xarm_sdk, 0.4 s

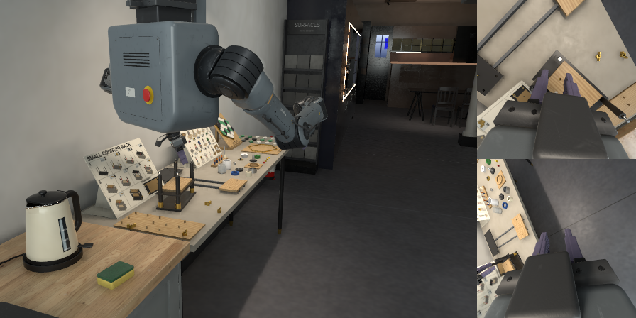R 706 45 322, 45 38 -81, 19 -93 -33, 33. L 469 574 177, 31 -13 -94, -40 -92 0, 33. Base. Camera -615 -930 690, 67 69 -26, 72 -69 2
right.set_servo_cartesian([706.5, 45.5, 321.9, -158.0, -29.4, 0.1])
right.set_gripper_position(302)
left.set_servo_cartesian([468.7, 573.5, 177.4, -179.9, -19.6, -23.4])
left.set_gripper_position(300)
base.move(0.0, 0.0, 0.0)

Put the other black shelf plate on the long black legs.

right.set_servo_cartesian([706.6, 45.1, 322.0, -158.0, -29.4, 0.1])
right.set_gripper_position(301)
left.set_servo_cartesian([463.1, 575.8, 184.2, -180.0, -19.7, -23.4])
base.move(-0.1, 0.1, 0.0)
